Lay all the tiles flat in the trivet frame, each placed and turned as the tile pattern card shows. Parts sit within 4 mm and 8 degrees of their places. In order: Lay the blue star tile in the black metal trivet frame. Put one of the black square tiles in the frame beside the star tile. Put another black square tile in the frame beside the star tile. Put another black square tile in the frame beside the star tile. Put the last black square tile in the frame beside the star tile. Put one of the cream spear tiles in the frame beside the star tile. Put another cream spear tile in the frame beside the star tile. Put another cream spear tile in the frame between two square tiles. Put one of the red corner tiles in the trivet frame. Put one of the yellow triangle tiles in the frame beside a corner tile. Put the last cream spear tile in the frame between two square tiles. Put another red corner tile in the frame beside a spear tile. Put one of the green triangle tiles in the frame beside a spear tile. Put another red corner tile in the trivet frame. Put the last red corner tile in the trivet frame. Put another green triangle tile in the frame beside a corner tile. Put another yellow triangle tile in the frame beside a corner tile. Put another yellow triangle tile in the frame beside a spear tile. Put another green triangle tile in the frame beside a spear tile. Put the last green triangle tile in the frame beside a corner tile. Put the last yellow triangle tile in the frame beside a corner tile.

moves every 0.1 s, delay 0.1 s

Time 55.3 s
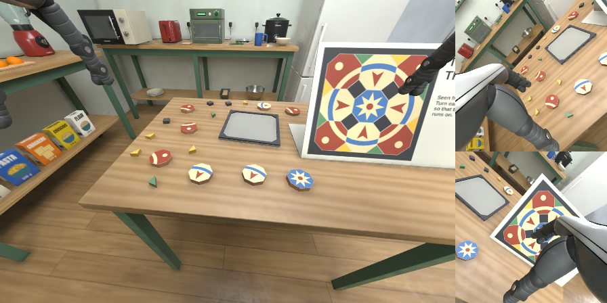C542 R567521293500600500521500598096t515488623i521606624m504606625e616517247 L452517294500600500479500402096t515512623i521394624m504394625e387509280

hold
R500498500 L500498500
R500494499e499495498 L500494499e500495498
R499488498e498489496 L500488498e500489496
R499482497501500500500e497485496 L500483497501500500500e500485495
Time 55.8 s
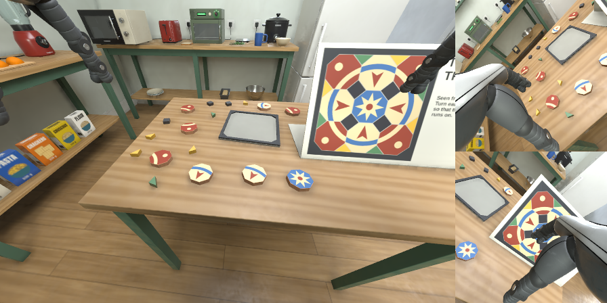C542 R567520294500600500521500598096t515488623i521606624m504606625e616517247 L452516295500600500479500402096t515512623i521394624m504394625e387509280

R500478498e496483497 L500479498e502483497
R500477500e495482498 L500477499e503481497
R500478500e495482497 L500478500e501482496
R500482499e497484496 L499482500e500484496
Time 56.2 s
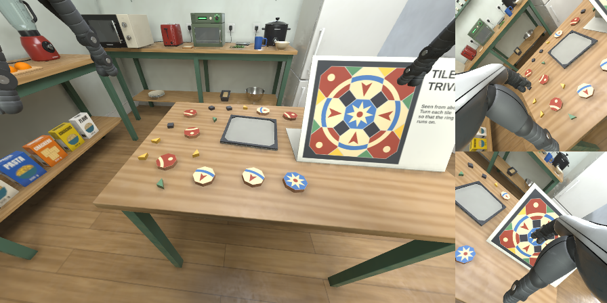C542 R568519298500600501521499598096t515488623i521606624m504606625e615517251 L453515299500600501479501402096t515512623i521394624m504394625e389509283

R500481500e497483496 L500481500e500483496
R500479500e496481496 L500479500e501481496
R500478500e496481495 L500478499e500480495
R500477500e496480495 L500477500e501480495
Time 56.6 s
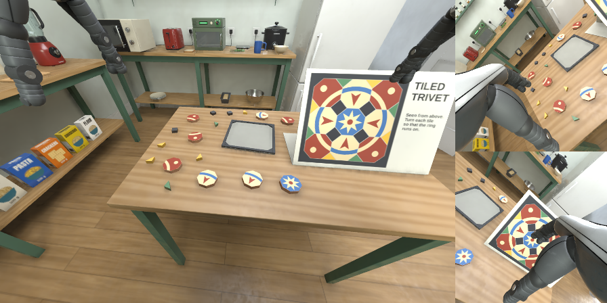C542 R569520303500600501521499598096t515488623i521606624m504606625e614518254 L454516304500600501479501402096t515512623i521394624m504394625e391511286

R500480500e496483496 L500480500e501483496
R500484500e497486497 L500484500e500486497
R500484500e497485497 L500483500e500485497
R500482500e497483496 L500481500e500483496
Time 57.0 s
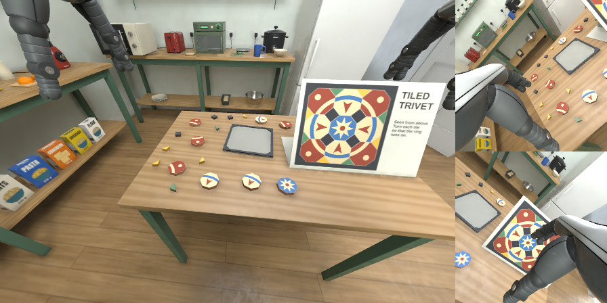C542 R570520307500600501521499598096t515488623i521606624m504606625e613519257 L455516308500600501479501402096t515512623i521394624m504394625e392512289

R500480500e496482496 L500480500e501482496
R500480501e496482497 L500481501e501483497
R500480501e496482497 L500481501e501482497
R500479500e496481497 L500479500e501480496
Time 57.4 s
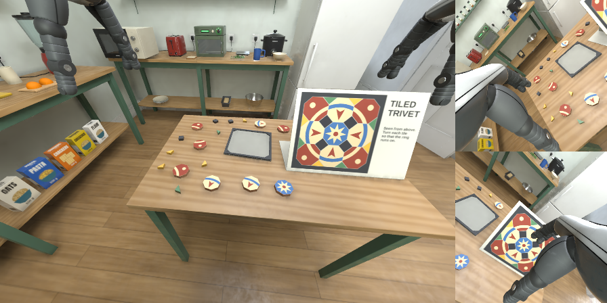C542 R571520311500600501521499598096t515488623i521606624m504606625e612521259 L456517312500600501479501402096t515512623i521394624m504394625e393513291

R500478500e496480497 L500477500e501479496
R500478501e495480497 L500477501e502479496
R500479501e496481497 L500479502e501481497
R500480501e496482498 L500480501e501481497
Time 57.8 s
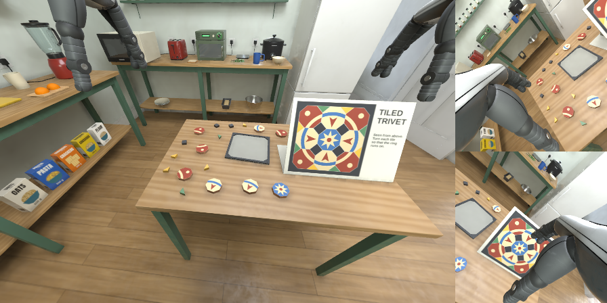C542 R572521316500600500521500598096t515488623i521606624m504606625e611522263 L457517317500600501479501402096t515512623i521394624m504394625e395514294

R500480501e496481497 L501481501e501480496
R500484501e497483497 L501483501500500500500e500482496
R501489502e499487497 L500488501e499486497
R501494502499500500500 L500494501
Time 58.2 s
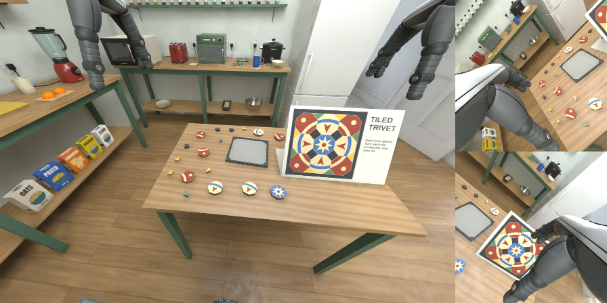C542 R572523320500600501521499598096t515488623i521606624m504606625e611525265 L457518321500600500479500402096t515512623i521394624m504394625e396516296

L500498501500500500500
hold
hold
hold
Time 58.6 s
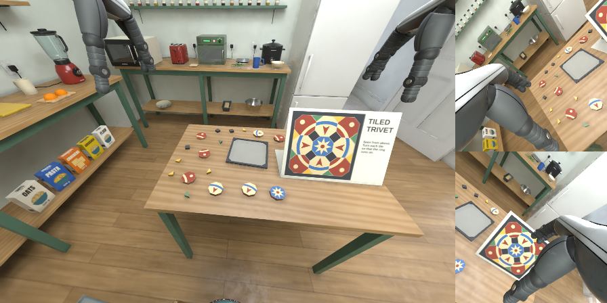C542 R573524321500600500521500598096t515488623i521606624m504606625e611525265 L458520322500600500479500402096t515512623i521394624m504394625e396517296

hold
hold
Ri498500500m500487500
R500500500i496500500m500461491
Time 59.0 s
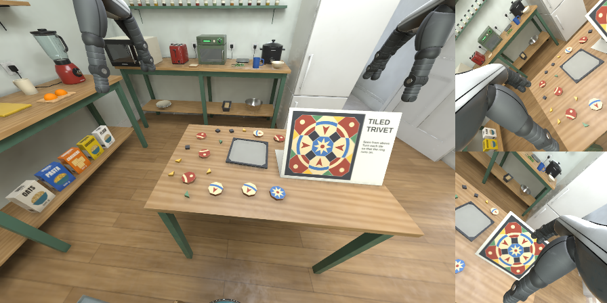C542 R573524320500600500521500598096t515488623i521606624m504603625e611525265 L458519321500600500479500402096t515512623i521394624m504394625e396517296

Ri495500500m501444468
Rm502455454
Ri498500500m502479461
Rm501495480
